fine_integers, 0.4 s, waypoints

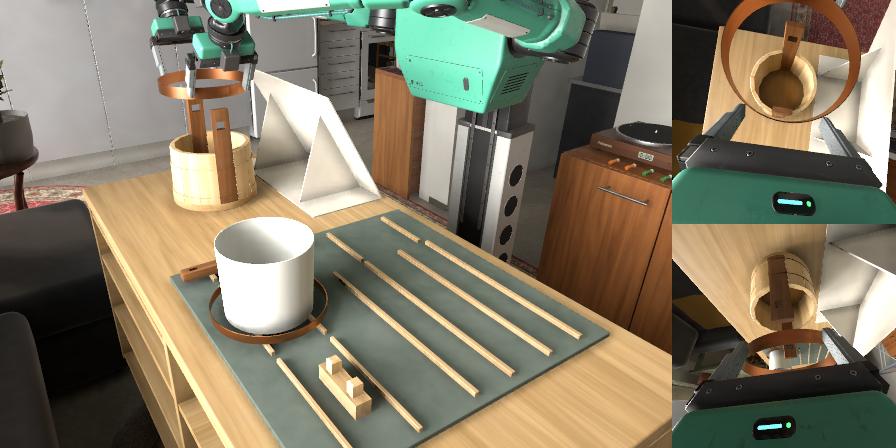R 615 -363 285, 8 49 -87, -99 15 0, 110. L 646 -171 283, -8 -49 -87, -99 17 0, 110. Base. Camera 1202 847 541, -58 -67 -45, -76 65 0
61538,-36254,28459,-17661,20537,4665,11000,64576,-17072,28331,17448,-20678,4675,11000,0,0,0

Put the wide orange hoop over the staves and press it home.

61535,-35416,27777,-17610,20329,4872,10987,64290,-18009,27617,17586,-20336,4957,11000,-2,-29,-1
